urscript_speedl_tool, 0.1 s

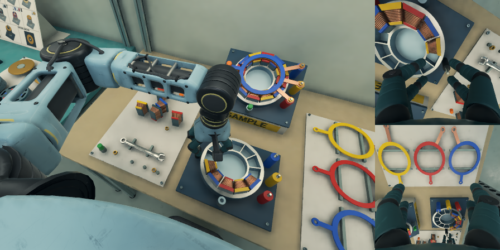R 450 310 136, 0 100 0, -38 0 -93, 112, tips 19 -66 131, 19 66 131, -19 66 131, -19 -66 131. L 57 445 222, 1 100 -1, -100 1 -4, 39, tips 19 27 131, 19 -28 131, -19 -27 131, -19 27 131. Base. Camera 1441, 0 83 55, 100 0 0

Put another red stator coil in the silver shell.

speedl(in_tool([0.000, 0.000, 0.000, 0.00, 0.00, 0.00]), a=5) # right
rq_move(0) # right
set_thumb([0.000, 0.000, 0.000]) # right
set_index([0.000, 0.000, 0.000]) # right
set_middle([0.000, 0.000, 0.000]) # right
set_ring([0.000, 0.000, 0.000]) # right
speedl(in_tool([-0.047, 0.033, -0.009, -0.09, -0.04, 0.64]), a=5) # left
rq_move(166) # left
set_thumb([0.000, 0.000, 0.000]) # left
set_index([0.000, 0.000, 0.000]) # left
set_middle([0.000, 0.000, 0.000]) # left
set_ring([0.000, 0.000, 0.000]) # left
set_base([0.000, 0.000, 0.00])
